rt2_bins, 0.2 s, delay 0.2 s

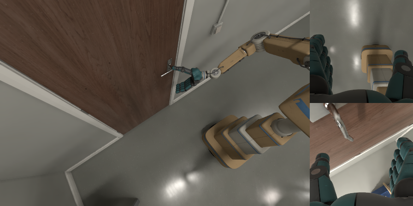R 405 -705 1022, 79 -56 -26, 7 50 -86, 156, tips 0 -94 181, 43 91 184, 14 91 184, -14 91 184, -43 91 184. L 653 241 995, 0 0 -100, 0 -100 0, 156, tips 0 97 180, 43 -93 183, 14 -93 183, -14 -93 183, -43 -93 183. Camera 826 -313 1934, -18 -33 -93, -83 56 -4

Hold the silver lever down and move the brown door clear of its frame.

0 129 125 128 115 135 106 49 128 133 128 128 120 128 128 120 128 128 120 128 128 120 128 128 128 128 128 128 128 0 128 128 128 128 128 128 128 128 128 128 128 128 128 128 128
